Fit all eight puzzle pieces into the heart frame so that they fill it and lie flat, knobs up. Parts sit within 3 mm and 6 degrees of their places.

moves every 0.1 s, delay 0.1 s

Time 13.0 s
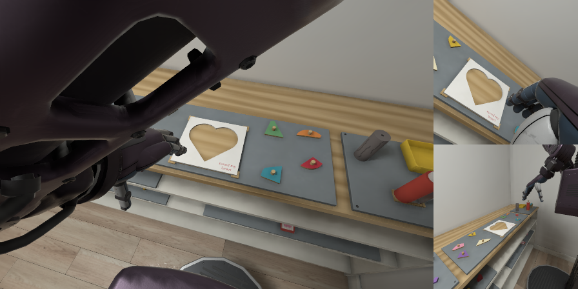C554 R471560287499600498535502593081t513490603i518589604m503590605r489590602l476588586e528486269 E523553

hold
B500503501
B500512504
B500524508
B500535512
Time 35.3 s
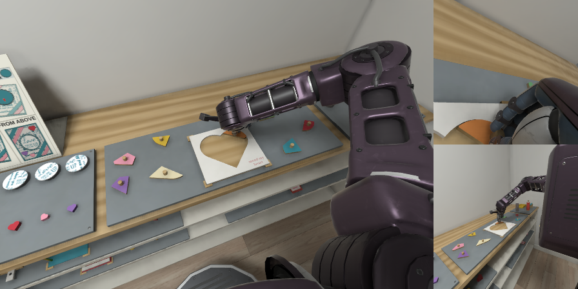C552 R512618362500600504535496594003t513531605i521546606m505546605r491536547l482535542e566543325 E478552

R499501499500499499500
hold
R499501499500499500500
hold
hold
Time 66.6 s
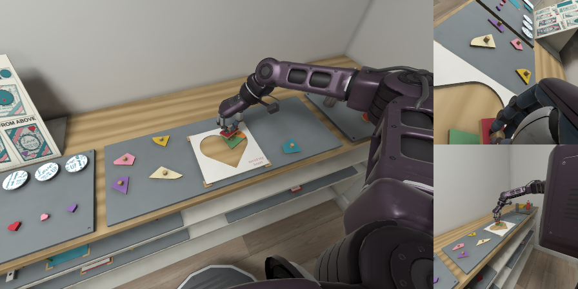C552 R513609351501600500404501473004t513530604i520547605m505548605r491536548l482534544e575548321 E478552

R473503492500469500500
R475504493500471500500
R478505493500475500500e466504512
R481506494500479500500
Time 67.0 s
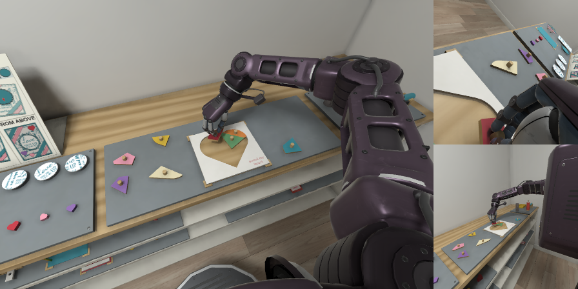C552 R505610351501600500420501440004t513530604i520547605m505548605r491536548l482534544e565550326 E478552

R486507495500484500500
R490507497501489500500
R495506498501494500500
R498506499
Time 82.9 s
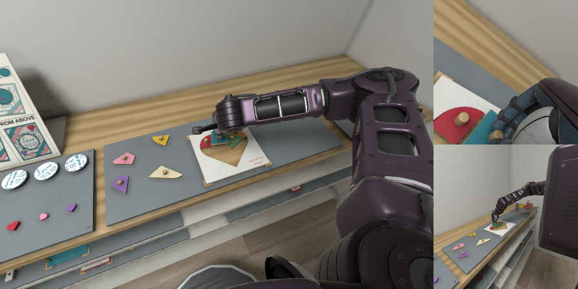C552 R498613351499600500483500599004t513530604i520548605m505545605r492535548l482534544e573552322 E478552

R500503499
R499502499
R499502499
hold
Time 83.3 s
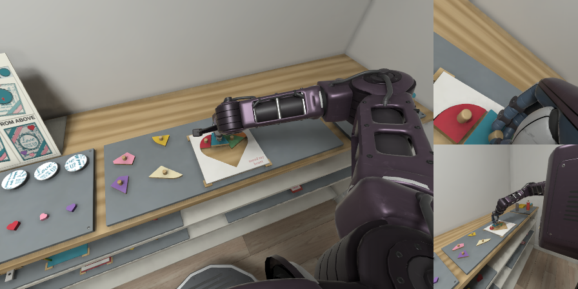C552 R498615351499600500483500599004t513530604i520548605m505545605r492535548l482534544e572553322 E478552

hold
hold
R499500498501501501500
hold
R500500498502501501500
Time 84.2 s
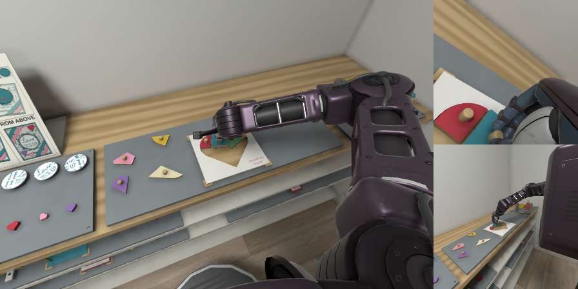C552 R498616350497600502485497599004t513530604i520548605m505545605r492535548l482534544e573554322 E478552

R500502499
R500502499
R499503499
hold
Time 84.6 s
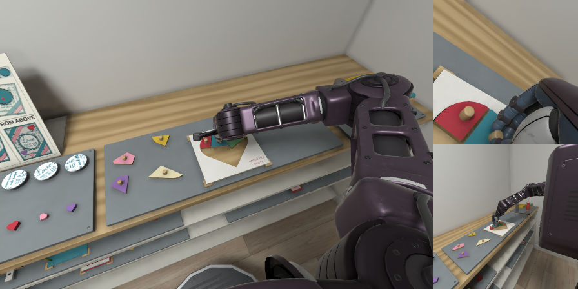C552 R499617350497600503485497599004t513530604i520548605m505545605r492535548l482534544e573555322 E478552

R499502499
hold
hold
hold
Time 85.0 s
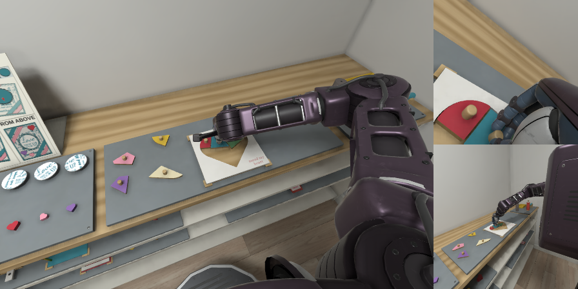C552 R498617350497600503485497599004t513530604i520548605m505545605r492535548l482534544e572555322 E478552

R499499500
hold
R498499501
R498499501500499500500
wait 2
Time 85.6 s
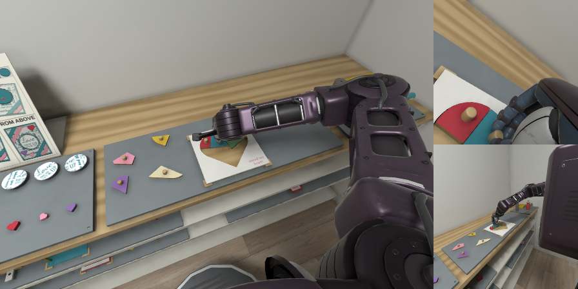C552 R498617351497600503485497599004t513530604i520548605m505545605r492535548l482534544e572555322 E478552

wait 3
R499500500
hold
hold
R500500499
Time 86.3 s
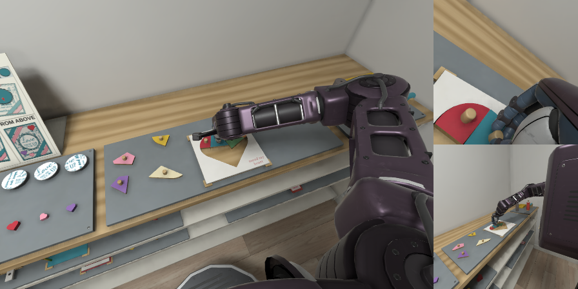C552 R498617351497600502484497599004t513529604i520548605m505545605r492535548l482534544e572555322 E478552

hold
hold
hold
Rt500503499i500498499m500499499
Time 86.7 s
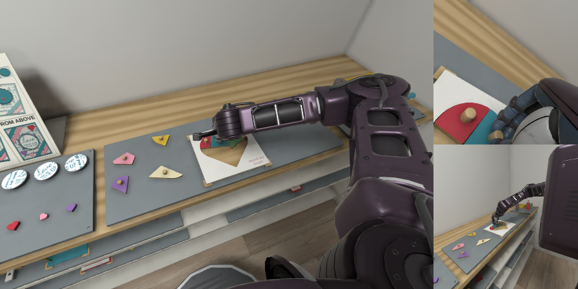C552 R498617351497600502484497599004t513529604i520548605m505545605r492535548l482534544e572555322 E478552

R499499498t499500500i500499500m500499500
Rt500498500i500502500m500502500
Rt500496500i500504500m500505500
Rt500494500i500507500m500510500r500500502l500500501
Rm500509500r500500503l500500502
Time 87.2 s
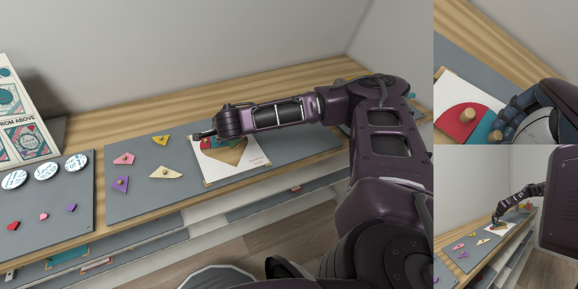C552 R498617351497600502484497599008t513527604i520550606m505546605r492535548l482534544e572555322 E478552

Rt500499500i500503500m500505500l500499503
Rr500500503
hold
Rl500500501
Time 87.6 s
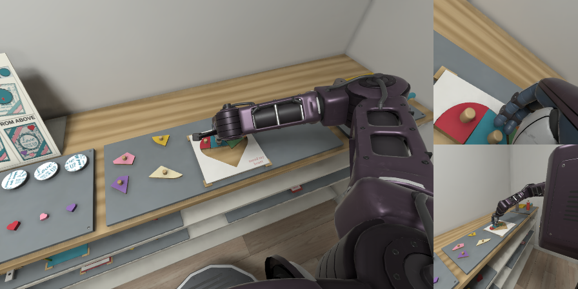C552 R498617351497600502484497599018t513524604i520555606m505554605r492535552l482533547e572555322 E478552

R500499500r500500502l500500501
Rr500499503l501499503
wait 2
R499497498t500496500i500503500m500504500
R499495498
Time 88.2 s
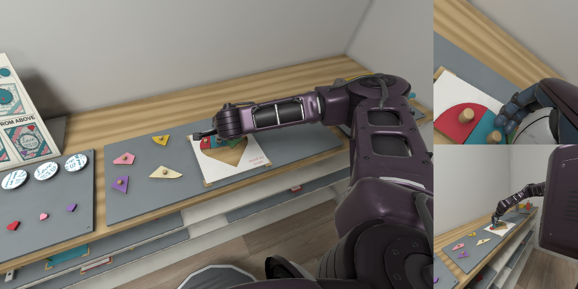C552 R498617351497600502484497599018t513524604i520555605m505554605r492534556l483532550e572555322 E478552

R499493499m500503500
R499492499
R498490498
R496489496500499500500
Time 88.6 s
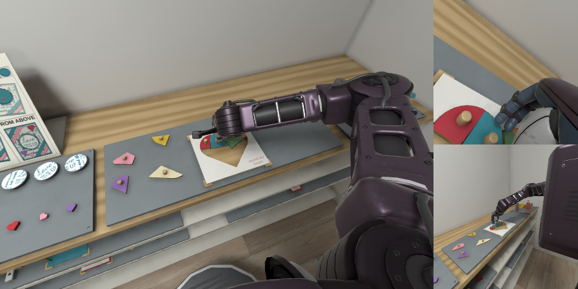C552 R498615351497600502484497599025t512521604i520558606m505558605r492534556l483532550e573554322 E478552

R490489492500498500500e494489504
R484490488500497500500e487484507
R477492484499497500500e479480511
R473493480499496499500
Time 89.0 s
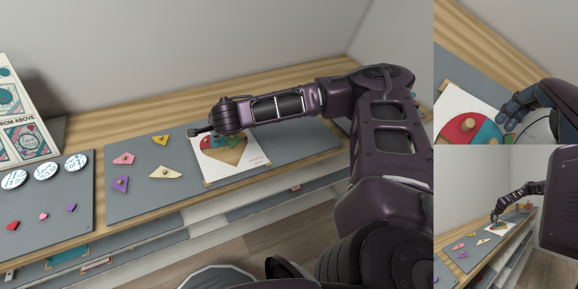C552 R495611348497600503482497598025t512521604i520558606m505558605r492534556l483532550e570550323 E478552

R471495478499495499500
R470496477499495499500
R469499476499495500500
R468500475499495499500
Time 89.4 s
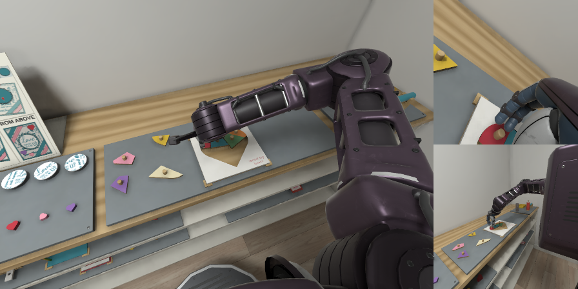C552 R483609338498600501476499597025t512521604i520558606m505558605r492534556l483532550e557547328 E478552

R468501476499495499500e446449506
R468502476499494499500e441443502
R470502479499495499500e449461498
R472506477498495499500
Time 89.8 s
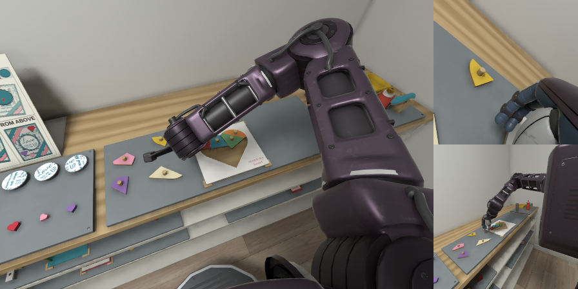C552 R472610330499600500469500595025t512521604i520558606m505558605r492534556l483532550e541535329 E478552

R476505481499496500500e470501498
R481507484500497500500e473500497
R486508488500498500500e478497496
R491508492
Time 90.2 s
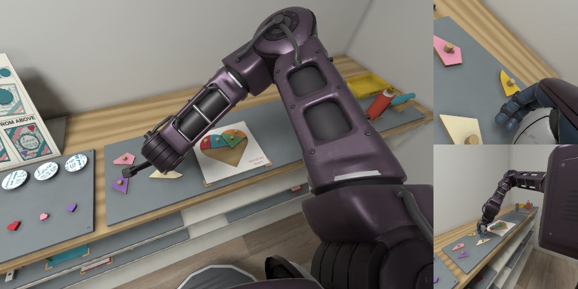C552 R462612322500600498464501593025t512521604i520558606m505558605r492534556l483532550e525533328 E478552

R495508496500499500500
R498507498e495503500
R499506499
R499505499
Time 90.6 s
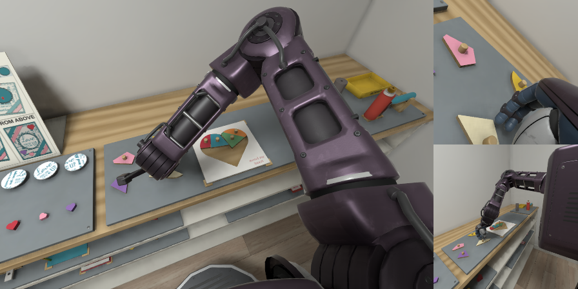C552 R461615320500600498463501593025t512521604i520558606m505558605r492534556l483532550e523534328 E478552

R499504499
R500503499
R500502499
R500502499
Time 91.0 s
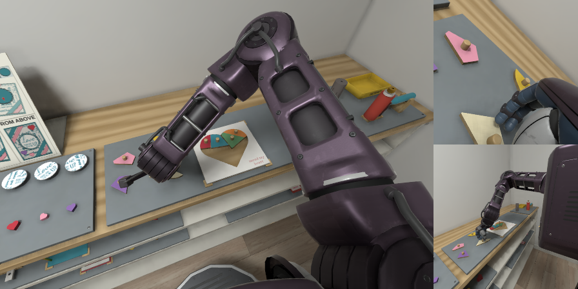C552 R461617320500600498462501593025t512521604i520558606m505558605r492534556l483532550e523535328 E478552

hold
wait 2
R499500498
R500500497
R500501497
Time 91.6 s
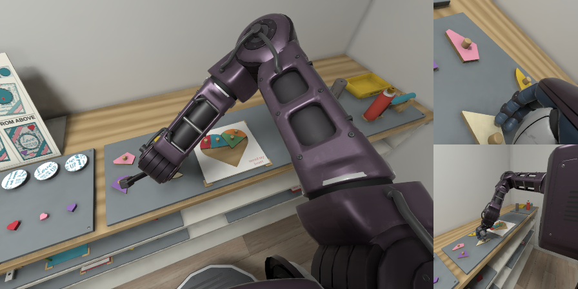C552 R461618320500600498463501593025t512521604i520558606m505558605r492534556l483532550e523536328 E478552

R500501497
hold
hold
hold
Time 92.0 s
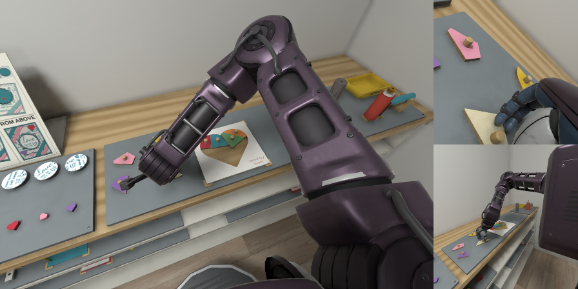C552 R461618320500600498463501593025t512521604i520558606m505558605r492534556l483532550e522536328 E478552

Rt500504500i500494500m500495500
hold
Rt500504500i500494499
Rt500503500i500494499m500495500
Rt500503500i500495500m500495500
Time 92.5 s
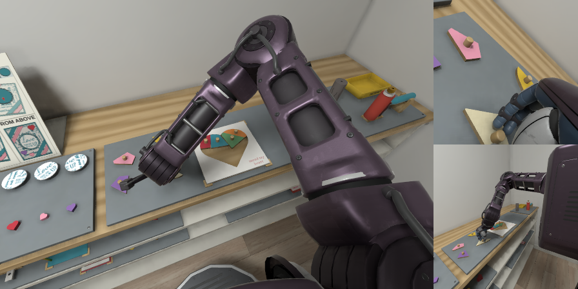C552 R461618320500600498463501593015t513524604i520551605m505553605r492534556l483532550e522536328 E478552

Rt500503500m500495500
Rt500503500i500496500m500495500
Rt500504500i500495500m500495500
Rt500502500i500495500m500495500
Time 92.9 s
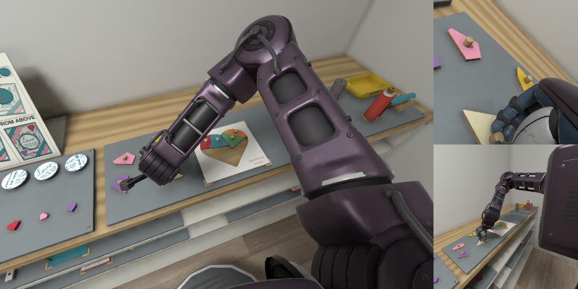C552 R461618320500600498463501593007t513527604i520547605m505548605r492534556l483532550e522536328 E478552

Rt500503499i499499499m500499499r500500499
Rt501508497i498498498m499497497r500500498l500500498
Rt501511496i498498498m499497497
Rt501510497i499497498r500500497
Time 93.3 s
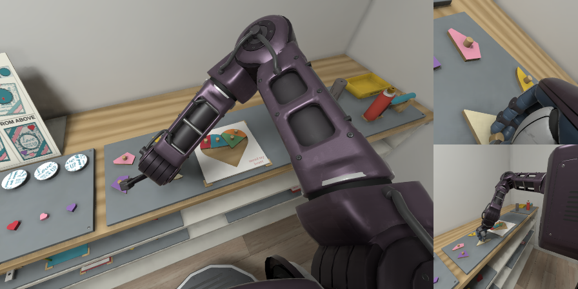C552 R461618320500600498463501593005t513528604i520546605m505547605r492534554l483532549e522536328 E478552

Ri499494498m500495498l501500498
Rt500505499i500495499m500496499r500500498
Rr500500498l500500498
Ri499497499r500500498l500500498
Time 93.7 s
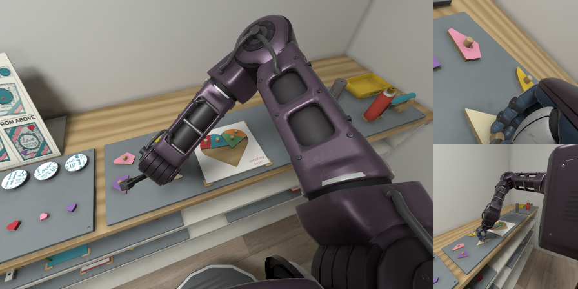C552 R461618320500600498463501593005t513529604i520545605m505547605r492534552l483532547e522536328 E478552

Rr500500498
hold
Rt500507498r499501498l500501499
R500498499
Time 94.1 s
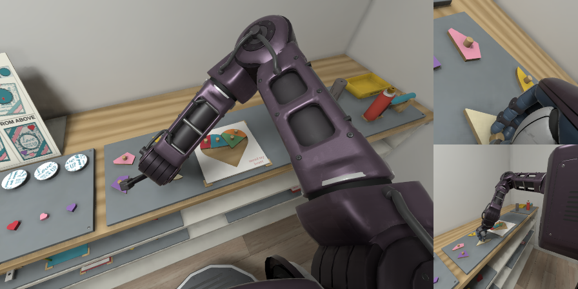C552 R461618320500600498463501593005t513528604i520545605m505546605r492534550l483532545e522536328 E478552

R500497499
R499495499
R499494499
R502491500500499500500
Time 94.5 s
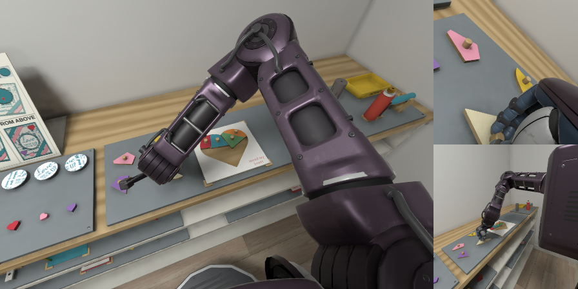C552 R461617319500600498462501593005t513528604i519545605m505546605r491535549l482533544e523535328 E478552

R505490501500496500500
R510490503500493500500
R515491505500490499500
R521492508500487499500
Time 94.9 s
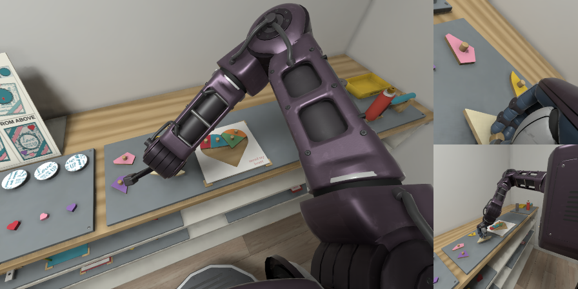C552 R464613320500600498457501590005t513528604i519545605m505546605r491535549l482533544e527532328 E478552

R525493510500484500500
R527494511500483500500e551499499
R528495511500482500500t500507498i500497499r500501499l500501499e555505496
R528496510500482500500t500508498i500496499m500496498e555507493
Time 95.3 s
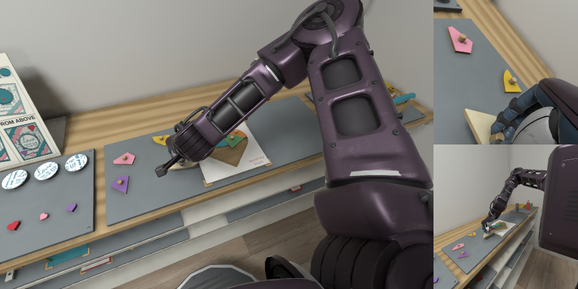C552 R475611324501600498438502579005t513529604i520545605m505546605r491535549l482533544e543530328 E478552

R529497509500482500500t500509497i499496498m500495497e553506489
R529497509501482500500r500501499l500501499e549505486
R529498509501481500500t500510497i499496498m500494497e545503483
R528498510500481500500m500494498e538500483
